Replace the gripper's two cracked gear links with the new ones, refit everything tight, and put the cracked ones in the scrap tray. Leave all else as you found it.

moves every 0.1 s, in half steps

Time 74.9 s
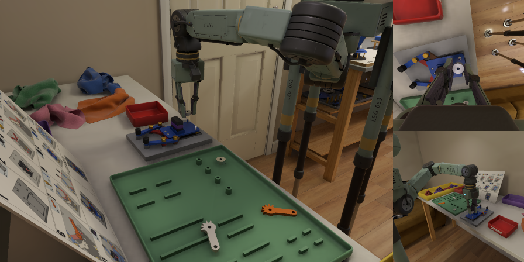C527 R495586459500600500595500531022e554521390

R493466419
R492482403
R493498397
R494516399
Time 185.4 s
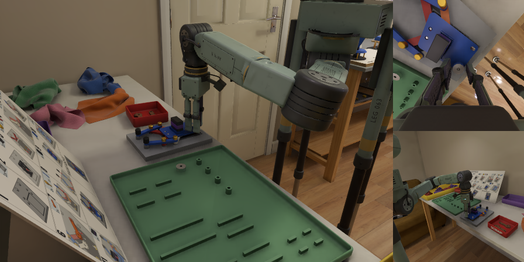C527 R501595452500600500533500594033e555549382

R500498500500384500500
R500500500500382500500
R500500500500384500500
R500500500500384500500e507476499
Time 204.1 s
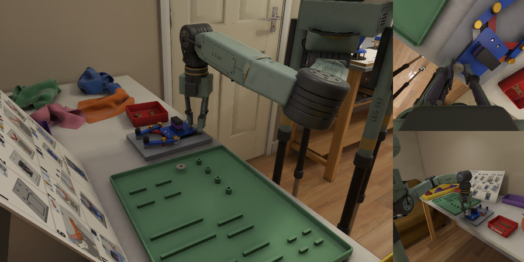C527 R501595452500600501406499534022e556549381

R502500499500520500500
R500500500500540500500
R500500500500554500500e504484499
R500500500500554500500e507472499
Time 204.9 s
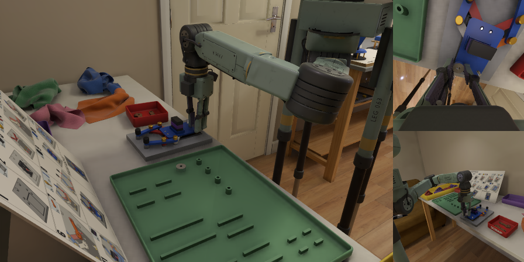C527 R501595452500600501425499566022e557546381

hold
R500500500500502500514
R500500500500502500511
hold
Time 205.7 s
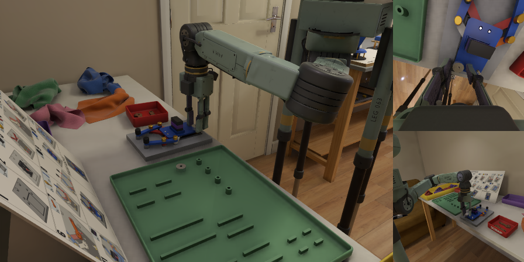C527 R501594452500600501426499567033e557546381

R496464493500486500500
R494450481500470500503
R491450463500440500500
R488460444499412498500
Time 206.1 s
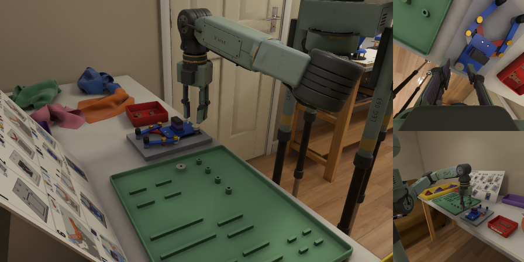C527 R500585447500600501409499541036e559540381

R487476437499398498500
R489490438500394500500
R489498438500392500500
R489500435499392498500
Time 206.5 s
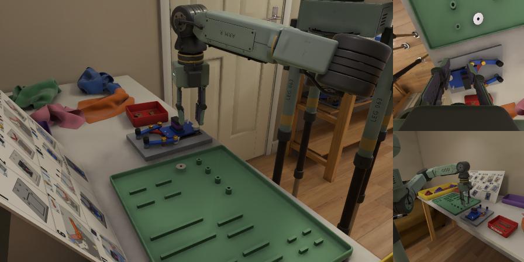C527 R497582434500600501406500466036e568533380

R487500434499392498500
R487504434500390500500
R487514437500392500500
R486526435500392500500
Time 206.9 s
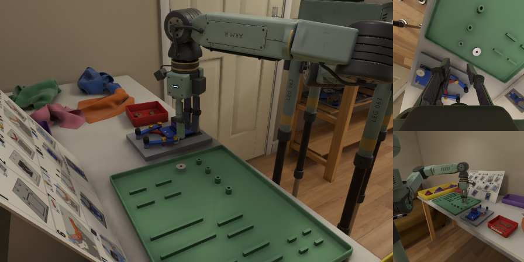C527 R494584420500600501458501409036e575527379

R487540437499390498500
R490548443499396498500
R490550453498414501500
R492544464498438501500
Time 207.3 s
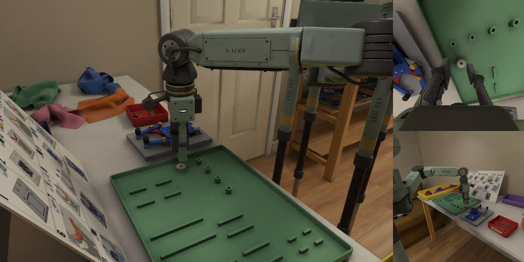C527 R492594409500600501524501403036e577526379

R497530481500468500500
R499516493
hold
hold
hold
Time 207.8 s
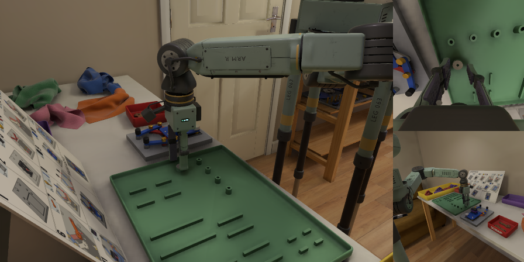C527 R492597407500600501532501405036e577527379

hold
hold
R501504502
R500510503
R500516503
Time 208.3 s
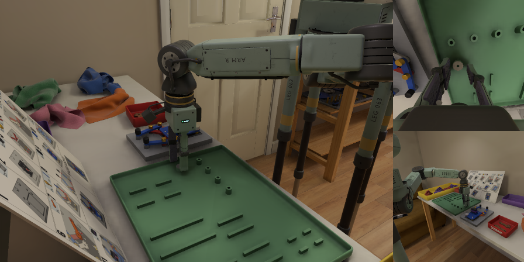C527 R492599408500600501532500405036e577528379

R500516503
R501514502
R501512502
R501510502
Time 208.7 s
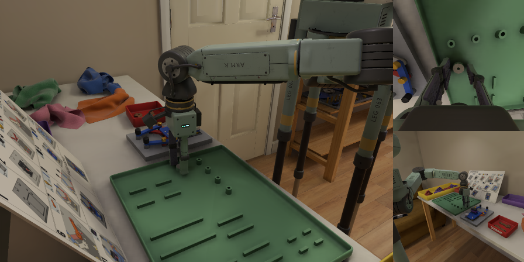C527 R492601408500600501532501405036e577529378

R501506502
hold
R500502500
R500500500500500500480
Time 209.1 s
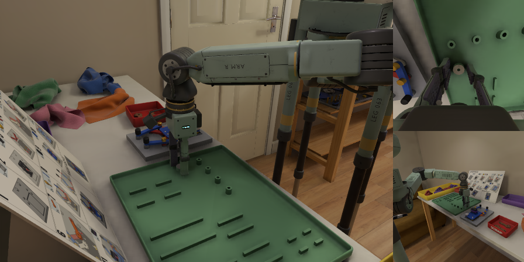C527 R492602408500600501532501405036e577529378

R500500500
hold
hold
hold
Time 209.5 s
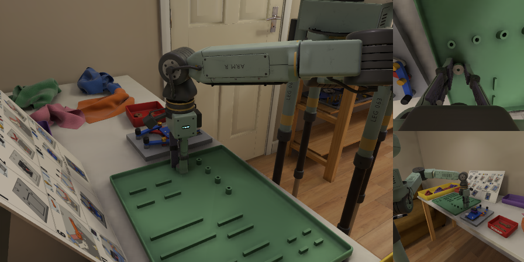C527 R492602408500600501532501405023e577529378

hold
hold
R500500500500500500490
hold
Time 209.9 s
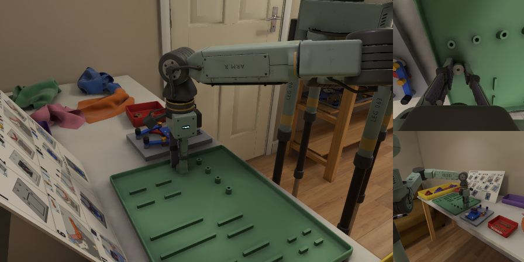C527 R492602408500600501532501405023e577529378

hold
hold
hold
R500496500
R498486501500496500500
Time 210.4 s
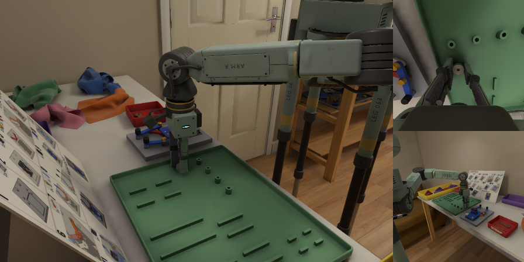C527 R492601408500600501532501405023e577529378

R499470514500486500500e498488504
R504454531500474500500e498480507
R506440556500456500500e491484508
R505432575499438498500e477494507
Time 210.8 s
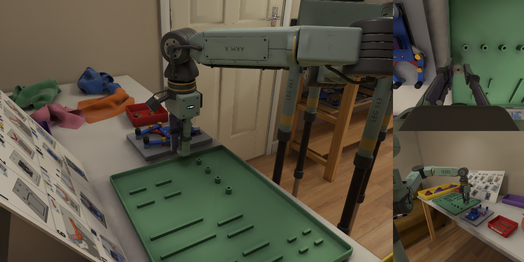C527 R493591416500600500554501416022e576526380

R505438594500424497500e464494510
R506448604502416499500e457492514
R504468608500414500500e446494518
R501486605500414500500e441500520
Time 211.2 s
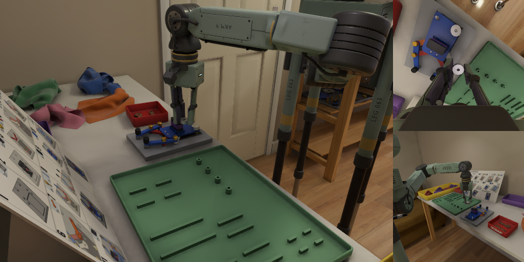C527 R494582438500600500592500460022e568524382

R502500602502414499500e435512520
R505508600502416499500e438508523
R504522587502426499500
R504534574502436499500
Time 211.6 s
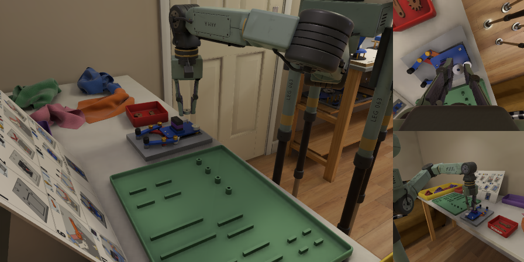C527 R494585457500600500599500515022e555524388

R501536550503456500500
R498532528501474502500
R499522511
R500512506500496500500
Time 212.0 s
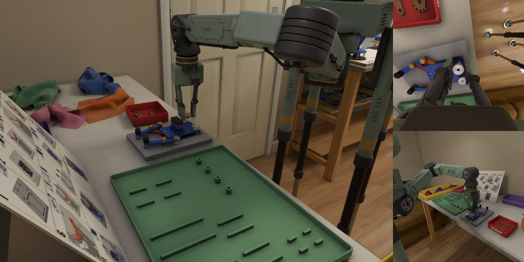C527 R494591463500600500595500531022e550523391

hold
hold
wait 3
R500502500
R500504503
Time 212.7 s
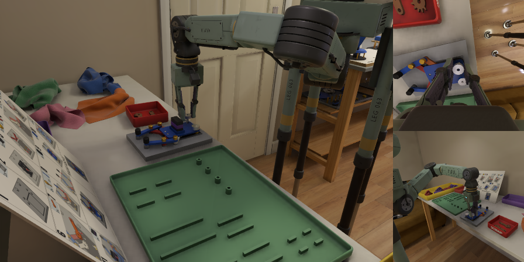C527 R494591463500600500595500531022e550523391

R500504503
R500504503
R500506500
hold
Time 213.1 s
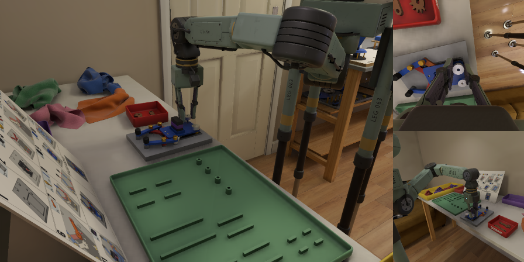C527 R494592463500600500595500531022e549523391

R500502500
hold
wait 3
R500506500
R500510500
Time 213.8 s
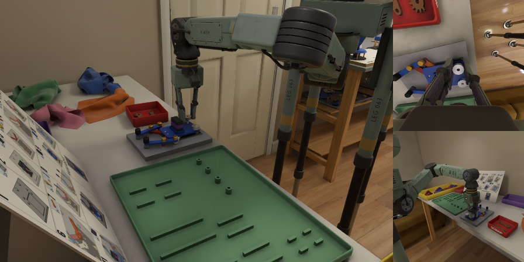C527 R494593463500600500595500531022e549524391

R500510500
R500506500500508500500
R500502500501546502500
R500500500501588502500
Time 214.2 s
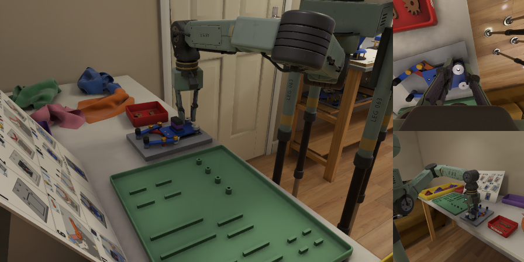C527 R494594463500600501598500518022e549526391

R500500500500610500500e489542491
R498500501500616500500
R498500501500616500500
R499500498501616502500
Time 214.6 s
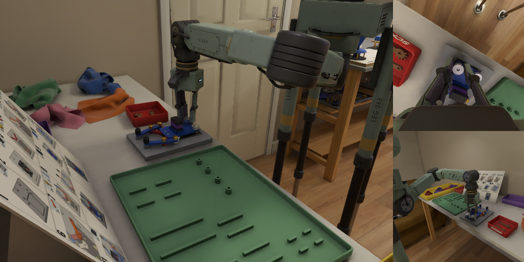C527 R495594463501600501582500442022e547533389

R499500498501618502500
R499500498500618503500e492538497
R498502501500616503500
R497502503501616502500
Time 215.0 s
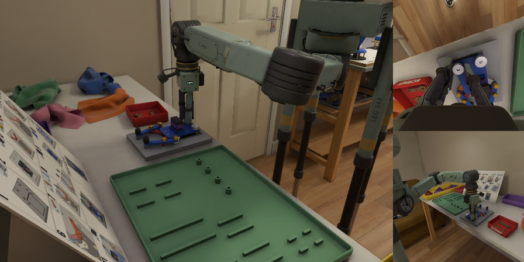C527 R495594463500600500511500401022e546541388

R497502503500616500500
R497502503501614502500
R498502501501618502500
R498500501501618502500
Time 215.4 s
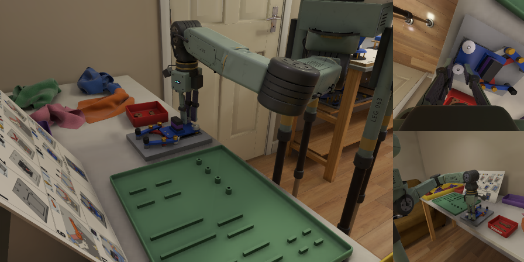C527 R494594463500600500434500425022e544545388

R497500503500616500500e497498503
R498500504500616500500
R498500504501616502500
R498500504503614500500
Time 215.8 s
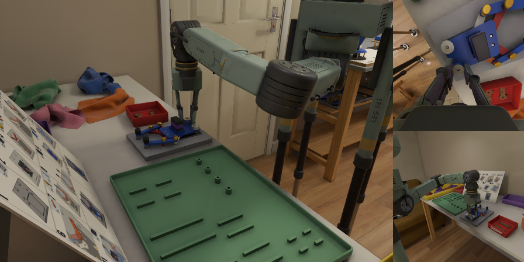C527 R494594463500600500400500498022e544547388

R500500506501618502500e501486502
R501500504501618502500
R501500504501618502500
R500500503500620500500
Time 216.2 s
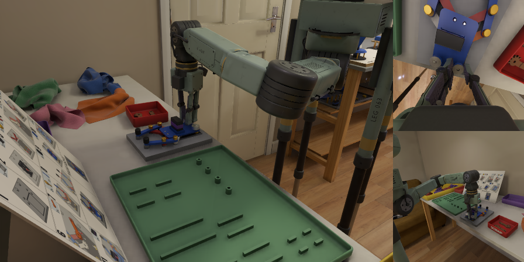C527 R494595463500600500431500573022e544547388

R500500503500618500500e500486503
R500500503501614502500e506484498
R501500502501616502500
R501500502500616500500
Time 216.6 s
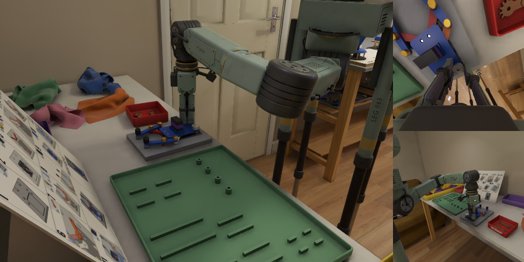C527 R494595463500600501508499600022e544547388

R500500500500618500500
R502500499501602502514
R502502499500526500510
R500502500500438500500
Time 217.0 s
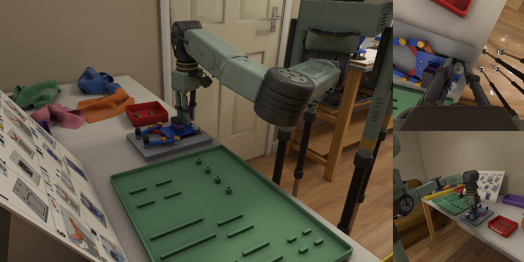C527 R494595463500600501562500578026e543550388

R498500501500392500500
R500498500502386499500
R500500500502382499500
R499500498500382500500
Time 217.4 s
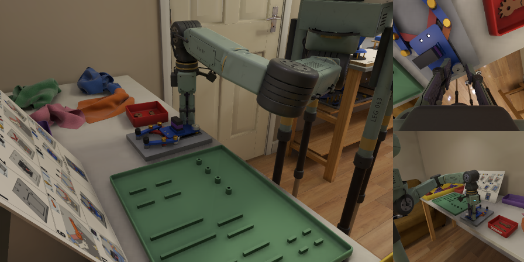C527 R494595463500600501487499599032e544545388

R499500498500384500500
R500498500502382499500
R500500500502382499500
R499500498500384500500
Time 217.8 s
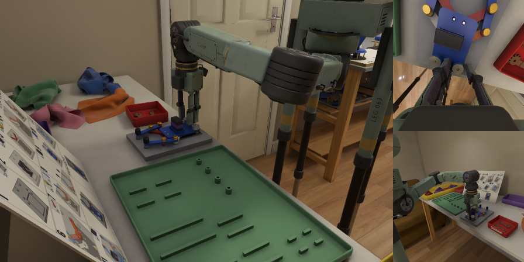C527 R494595463500600501419499558032e546539388

R499500498500382500500
R499500498500382500500
R499500498502384499500
R500500500502384499500e508472503
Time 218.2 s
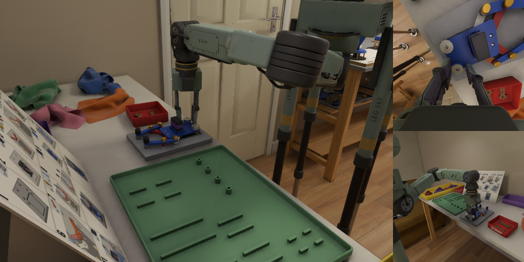C527 R494595463500600501403500477032e547532389

R502500499500384500500
R502498499500382500500
R503498500500384500500e504496499
R503500500502386499500
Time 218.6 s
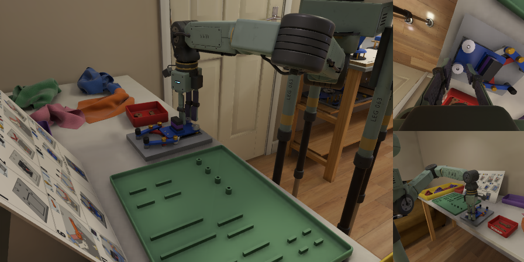C527 R494594463499600500451500413032e549527390

R500502500502382499500e499508498
R500500500499382498500e497504500
R501500502499384498500
R500500500500384500500e500502500
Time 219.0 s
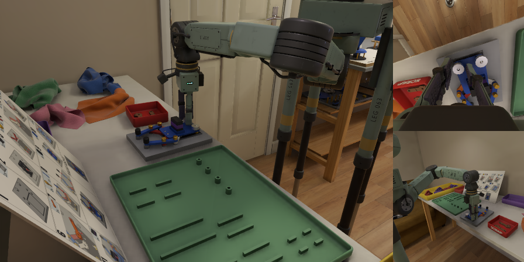C527 R494595463500600500531500405032e549527391

R500500500500382500500e500500500
R500502500502386499500e499506498
R499500498500384500500e499504498
R500500500500384500500
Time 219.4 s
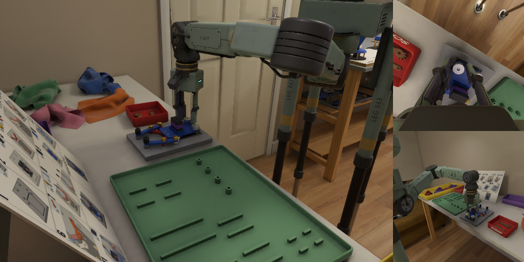C527 R494595463500600501592500460032e549528390

R500498500500382500500
R500498500502390499500
R501498502502430499500e504480507
R500500500
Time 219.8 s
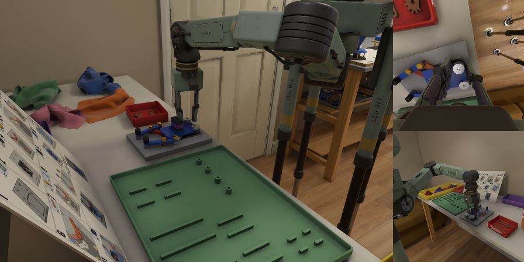C527 R494594463500600501596500529032e550522392

R498500501500496500500
hold
R500500500500508500485
R500502500500546500500
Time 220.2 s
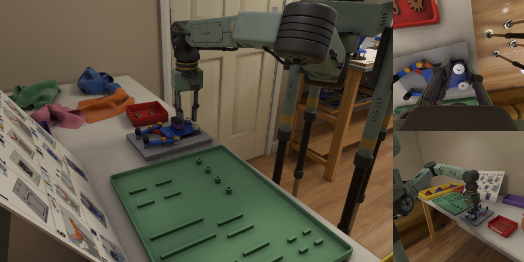C527 R494594463500600501595500530032e550522392

R500502500500588500500
R500500500500610500500
R499500498498618501500e491542489
R499500498500616503500
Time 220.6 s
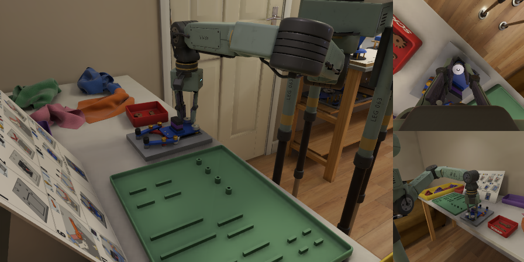C527 R495595463501600500591500460023e548529390

R499500498501616502492
R499500498501616502500
R497500500500616503500
R497500500500616503500e492534497
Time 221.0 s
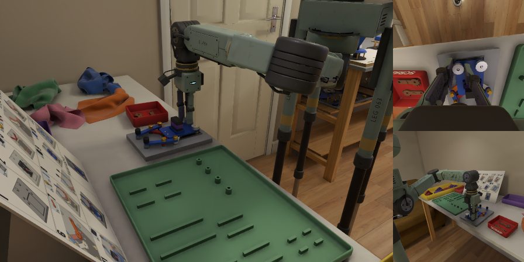C527 R495595463500600500532500405022e547536389

R497500500500618500504
R497500500500618500500
R497500500501616502500
R497500500501616502500e495534497
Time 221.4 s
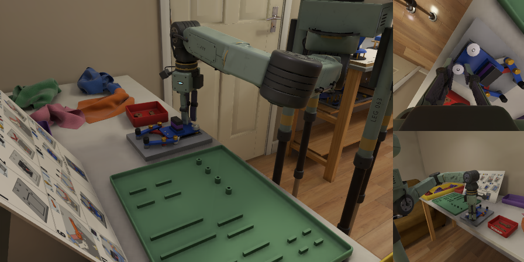C527 R494595463500600500450500413022e545542388

R497500500501616502500
R498502501501616502500
R500502500501618502500
R501502502501618502500e503494500
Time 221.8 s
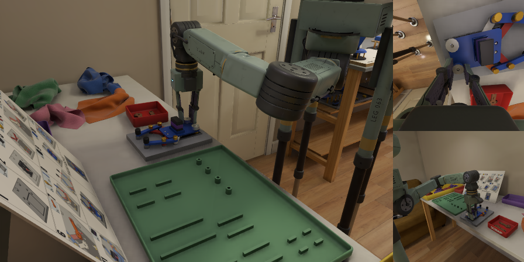C527 R494595463500600501402500478022e544548388

R501502502500616500500
R501500502498616501500
R501500502500616500500
R500500503501616502500e501486502
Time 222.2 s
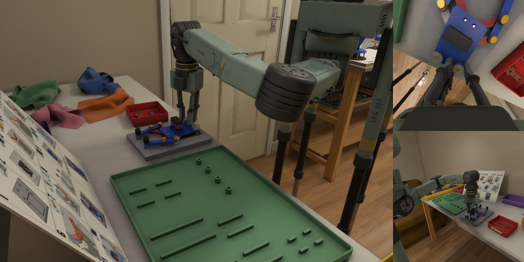C527 R494595463500600500418500558022e543549388

R500500503501616502500
R501500502501618502500
R501500502500618500500
R500500500500618500500e503486500
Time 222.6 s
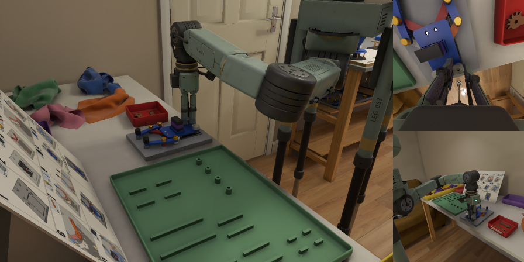C527 R494595463500600501488499599022e543549388

R500500500501616502500
R502500499501618502500
R500500500500610500500
R500500500500572500500
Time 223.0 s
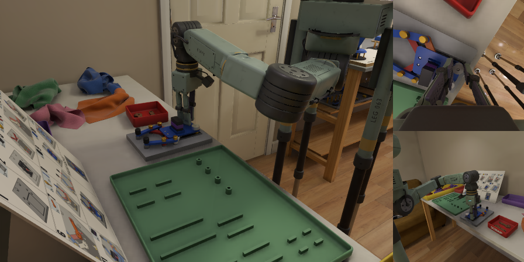C527 R494595463500600501564499577022e543549388

R500500500500520500514
R500500500500458500510
R500502500500412500500
R500500500500388500500
